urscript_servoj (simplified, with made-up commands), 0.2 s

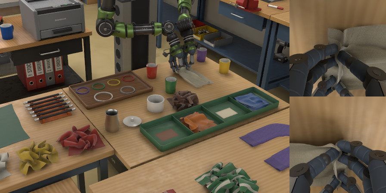R joints -64 -17 109 -35 -70 -111, 268 46 28, 0 9 -100, -100 -5 0, 0, tips 0 -6 145, 12 8 145, -12 5 147. L joints -36 -37 121 -25 -51 -133, 268 117 27, 0 -8 -100, 100 -1 1, 0, tips 0 7 146, 12 -8 146, -12 -6 148. Torso joints 703. Base. Camera 1860 -1159 1003, -73 46 -50, 52 85 1
right: servoj([-1.1222, -0.2952, 1.9031, -0.6035, -1.2269, -1.9376])
right: rq_move(255)
right: set_thumb([0.000, -0.006, 0.145])
right: set_index([0.012, 0.008, 0.145])
right: set_middle([-0.012, 0.005, 0.147])
left: servoj([-0.6329, -0.6385, 2.1099, -0.4358, -0.8822, -2.3142])
left: rq_move(255)
left: set_thumb([0.000, 0.007, 0.146])
left: set_index([0.012, -0.008, 0.146])
left: set_middle([-0.012, -0.006, 0.148])
set_torso([0.703])
set_base([0.000, 0.000, 0.0000])

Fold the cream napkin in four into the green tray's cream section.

right: servoj([-1.1126, -0.2908, 1.9480, -0.5839, -1.2815, -1.9555])
right: set_thumb([0.000, 0.011, 0.136])
right: set_index([0.012, 0.000, 0.141])
right: set_middle([-0.012, -0.010, 0.140])
left: servoj([-0.6068, -0.6347, 2.1591, -0.3775, -0.9344, -2.3914])
left: set_thumb([0.000, -0.011, 0.136])
left: set_index([0.012, 0.004, 0.141])
left: set_middle([-0.012, 0.011, 0.140])
set_base([0.000, 0.000, 0.0005])
